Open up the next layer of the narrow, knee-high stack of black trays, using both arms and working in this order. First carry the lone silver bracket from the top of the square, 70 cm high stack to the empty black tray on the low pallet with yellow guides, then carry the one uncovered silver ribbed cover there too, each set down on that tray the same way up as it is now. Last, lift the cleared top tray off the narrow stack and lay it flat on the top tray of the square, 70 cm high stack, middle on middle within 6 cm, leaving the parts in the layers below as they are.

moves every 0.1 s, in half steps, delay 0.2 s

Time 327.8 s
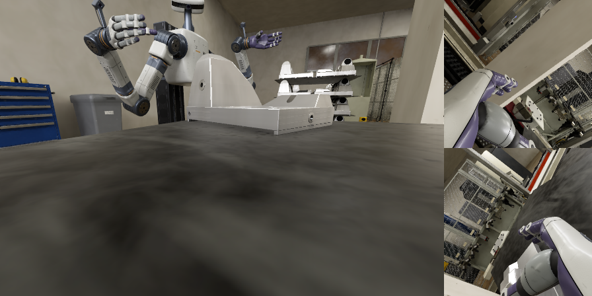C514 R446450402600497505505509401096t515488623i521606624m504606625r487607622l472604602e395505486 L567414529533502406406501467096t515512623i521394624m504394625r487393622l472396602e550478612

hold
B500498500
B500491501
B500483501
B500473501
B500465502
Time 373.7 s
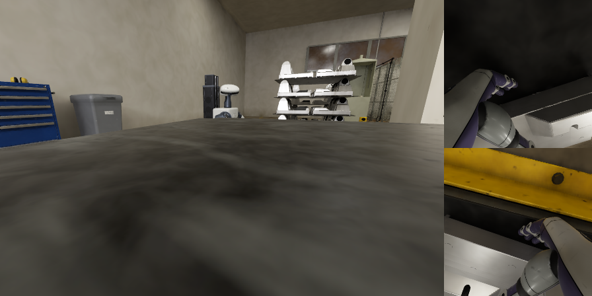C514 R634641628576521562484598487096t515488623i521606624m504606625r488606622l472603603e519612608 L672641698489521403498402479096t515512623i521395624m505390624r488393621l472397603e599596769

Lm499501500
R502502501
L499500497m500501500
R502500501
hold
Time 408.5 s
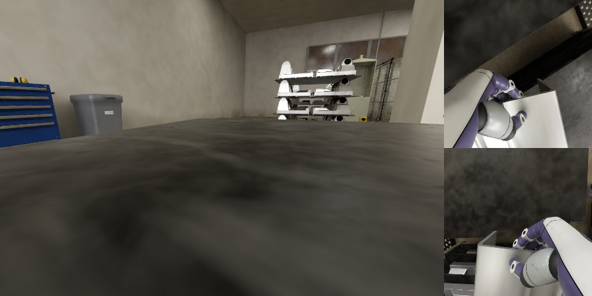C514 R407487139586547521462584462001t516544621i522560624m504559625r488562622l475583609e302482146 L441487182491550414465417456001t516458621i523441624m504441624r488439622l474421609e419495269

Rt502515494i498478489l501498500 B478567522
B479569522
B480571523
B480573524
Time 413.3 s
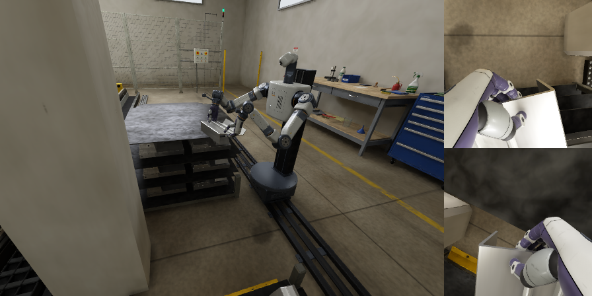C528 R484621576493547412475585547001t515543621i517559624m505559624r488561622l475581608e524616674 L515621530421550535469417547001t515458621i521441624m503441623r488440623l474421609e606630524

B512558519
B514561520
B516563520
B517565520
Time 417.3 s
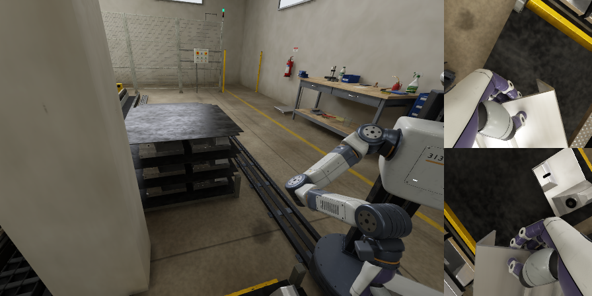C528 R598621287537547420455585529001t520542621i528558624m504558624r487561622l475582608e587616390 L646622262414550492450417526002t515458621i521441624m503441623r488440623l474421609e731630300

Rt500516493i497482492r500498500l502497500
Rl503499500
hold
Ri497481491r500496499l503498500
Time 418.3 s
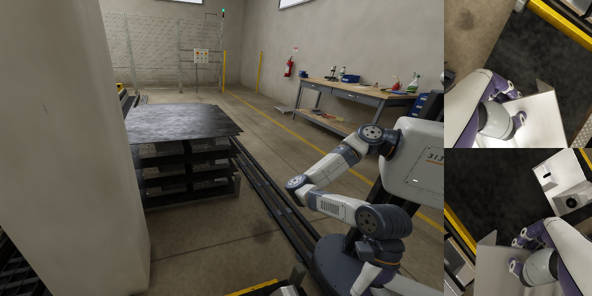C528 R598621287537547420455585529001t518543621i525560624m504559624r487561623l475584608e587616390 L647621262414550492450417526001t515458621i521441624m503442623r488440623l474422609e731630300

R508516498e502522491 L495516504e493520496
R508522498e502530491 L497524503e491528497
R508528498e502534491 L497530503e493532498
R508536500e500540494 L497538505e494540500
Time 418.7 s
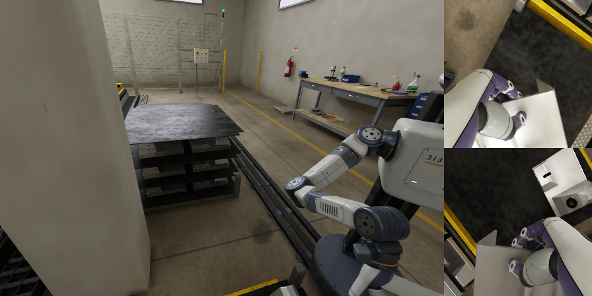C528 R598624287537547420455585529001t518543621i525560624m504559624r487561623l476584608e587619390 L647624262414550491450417526001t515458621i521441624m503442623r488440623l474422609e731632300

R508544498e501544496 L495546506e496544499
R508548498e501546498 L495550504e496546501
R508542498t498515493i495480491l504500500e503544495 L495544504e496542499
R508534500e502540493 L495536506e493538498
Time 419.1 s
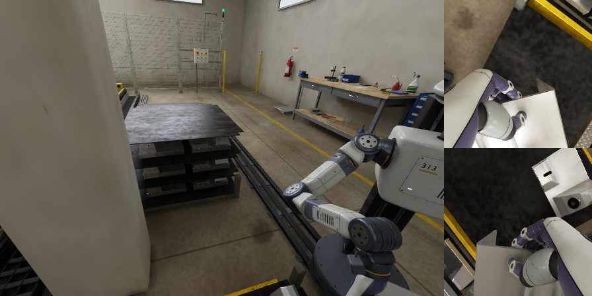C528 R598633287537547420455585529001t518543621i525560624m504559624r487561623l476584608e587627390 L647633262414550491450417526001t515458621i521441624m503442623r488440623l474422609e731641300

R508532500i497478490m501488493r501495498l497497501e502538491 L495534506e493538498
R508534500i501477489l497497501e500538494 L495536506e493538498
R510532497e502538491 L495534504e491538498
R510534497e502540491 L495536504e493538498
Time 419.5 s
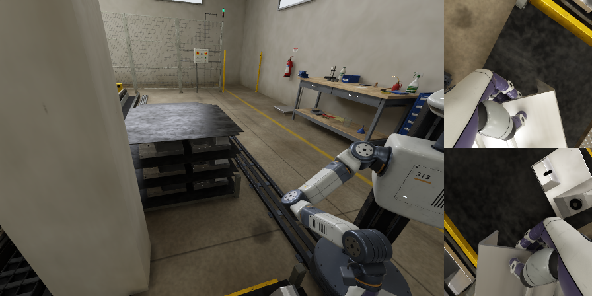C528 R597643287537547420455585529001t516544621i517560624m503559624r487560623l475584609e587637391 L647643262414550492450417526001t515458621i521441624m503442623r488440623l474422609e732650300

R508534498m501487493l500498500e502540491 L495536506e493538498
R508534498i496479490e500540492 L495536506e493538498
R508536498e500540492 L495538506e493540498
R508534498e502540491 L495536504e491540497
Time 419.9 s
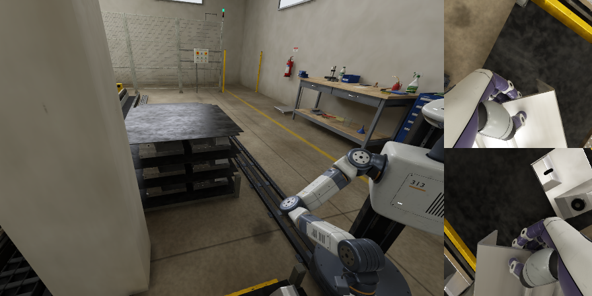C528 R598651287537547420455585529001t517543621i524559624m504559624r488560622l474583609e587645391 L647652262414550492450417526001t515458621i521441624m503442623r488440623l474422609e732659300

R508536498e502542493 L495538504e493540498
R508536498e502540493 L495536504e493538498
R508534498i495478489l500498501e502538493 L497536505e493538498
R508532498e500538492 L497534505e493538498
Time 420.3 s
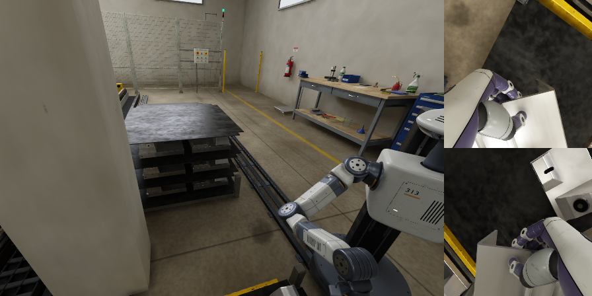C528 R598660287537547420456585529001t518543621i524559624m504559624r488560622l475583609e587654391 L646660262414550491450417526001t515458621i521441624m503442623r488440623l474422609e732668300

R508532498e502540491 L495534506e491538497
R508536498l500499500e502542493 L495538504e493540496
R508538498e502542493 L495540504e493540498
R508536498e500540494 L495536506e493538498
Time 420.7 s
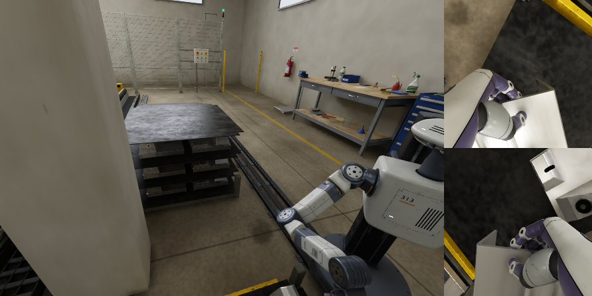C528 R598669287537547420456585529001t518543621i527559624m504558624r488560622l476584609e587663391 L647669262414549491450417526001t515458621i521441624m503442623r488440623l474422609e732677301

R508534498e500538494 L495534506e491538497
R508534498e500540492 L495536506e491538497
R508534498i492477488l501498500e502540491 L495536504e491538497
R508534498e502540491 L495536504e493538498
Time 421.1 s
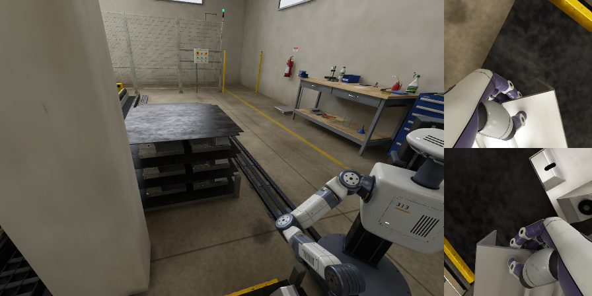C528 R598678287537547420456585529001t518543621i527559624m504558624r488560622l476584609e587672391 L647678262413549491450417526001t515458621i521441624m503442623r488440623l474422609e732686301

R508534498e502540491 L495534504e493536496
R510536497e502540493 L495538504e493538498
R510534497e502538493 L497536503m502512493r499501500l502501500e493538498
R510534497e500538494 L495536506e493538498
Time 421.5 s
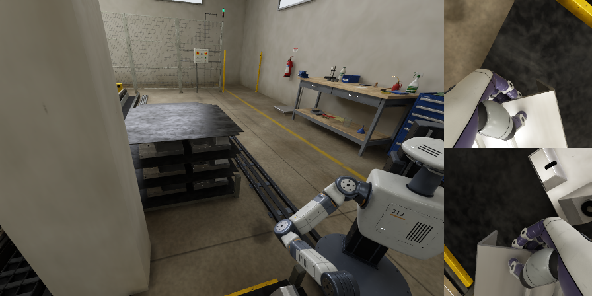C528 R597687287537547420456585529001t517543621i524559624m504558624r488560622l476583609e587681391 L647687262413549491450417526001t515458621i521441624m503442623r488440623l474422609e732695300

R508532498e500538492 L495534506e491538497
R508530498e500540492 L495532504t501483493m500511494r499500500e490538495
R508524498e500538487 L495526504e488534493
R508514498e501526489 L495516504e488522493
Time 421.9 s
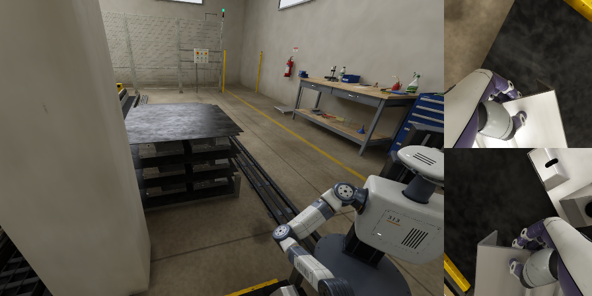C528 R598696287537547420456585529001t517543621i524559624m504558624r488560622l476583609e587690391 L647696262414550492450417526001t516458621i521441624m505441623r487440623l474422609e732703300

R508504500e502514491 L495506504e491512497
Re500502494 L495498504i499522489m501510494r501504498l501500500
hold
hold
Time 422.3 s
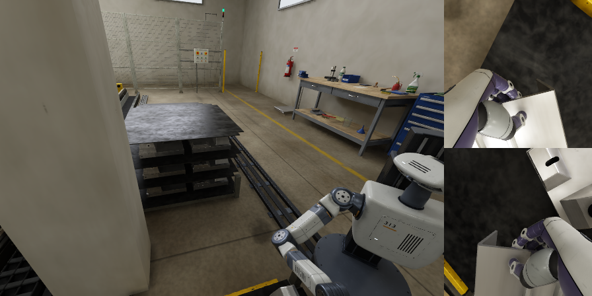C528 R597701287537547420456585529001t517543621i524559624m504558624r488560622l476583609e587696390 L647701262414550492450417526001t515458621i521441624m504441623r487439623l474421609e731709300

R507514489 L494516494
R506540479500502500500 L490540482499502498500
R506566471 L489566472t503483493m501511494r500504499l498502500
R504574465500504500500 L488576468499502498500
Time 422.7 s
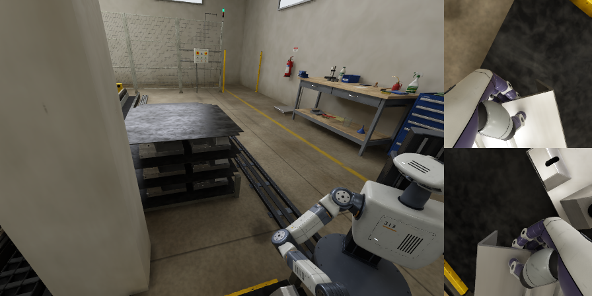C528 R597702287537547420456585529001t517543621i524559624m504558624r488560622l476583609e587696390 L647702261413549491450417526002t514458621i519440623m504441623r488441622l474421609e731710300

R505582463 L487584464499504498500
R505586461501504502500 L486588462i501523489l500502500e509508508
R505588463501504502500 L486588462499502498500e506506505
R505586463500504500500 L486586462499502498500
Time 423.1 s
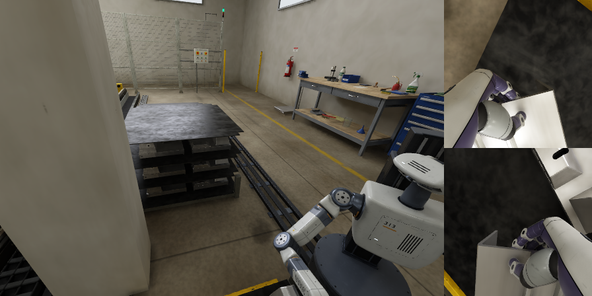C528 R597718281535547419457585530001t517543621i524559624m504558624r488560622l476583609e591701389 L645718254413550494451417527002t514458621i519441623m506441623r487441622l472423609e735714303

R505588461500504500500 L486588462499504498500
R505586461501504502500e538518468 L486588462m499510494l500503500
R505586461501504502500e541516463 L486588462498502499500
R505586461502504501500t501516494r501495498l500499500e542512460 L486586462498502499500
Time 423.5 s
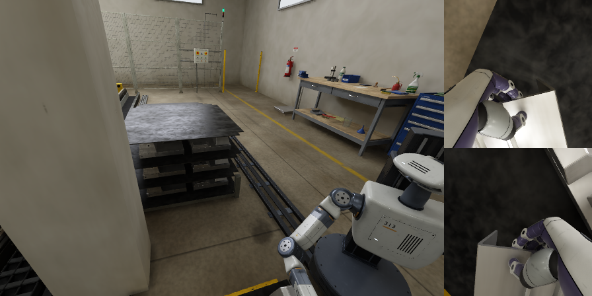C528 R596737273533547418457585531001t517543621i524559624m504558624r488560622l476583609e596706386 L644737246413549496452417528001t516458622i523441624m506441623r487441622l473423609e736715304

R505586463502504499500 L485586463499502496500
R506584465500504500500 L486584467499502496500m499511494l501503500
R506582473m501486492l501498501e530494460 L487582477
R507574483501502502500e525490465 L490576488498500499500
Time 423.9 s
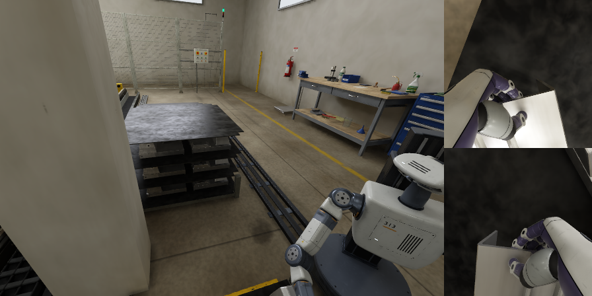C528 R595756267531547417458585532001t517543621i524559624m504558624r488559622l475583609e604709380 L642757238413549498452417529002t516458622i523441624m506441623r487441622l473424609e732714304

R505560490 L491564498
R506548494t500516493r500496498l501500500 L492552502i497523488m500512493r500502499
R506534494 L492536500
R506522494 L492524500
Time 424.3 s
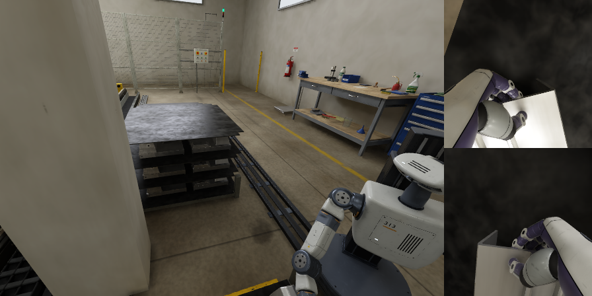C528 R595774264530547417458585532001t517543621i524559624m505558624r488559622l476583609e610709374 L642774234413549499453417530002t516458622i523441624m504442623r487441622l474424609e725712305

R508514493 L492516502t502481492r500503499l501502501
R509510495
hold
L492506507i498520489l502502500
